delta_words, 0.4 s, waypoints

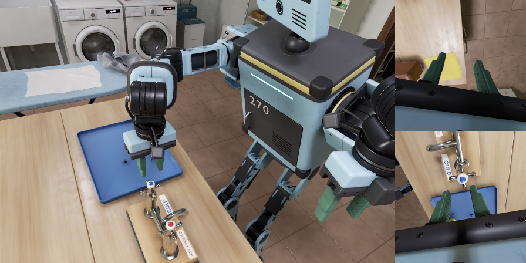R -75 493 450, 0 100 0, -86 0 -52, 35. L 271 355 252, 0 100 -1, 99 1 17, 52. Base. Camera 1563, 5 63 78, 100 -9 0

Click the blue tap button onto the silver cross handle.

R right 1 up 44 away 79 tipaway 0 L away 1 tipaway 0 B500500500
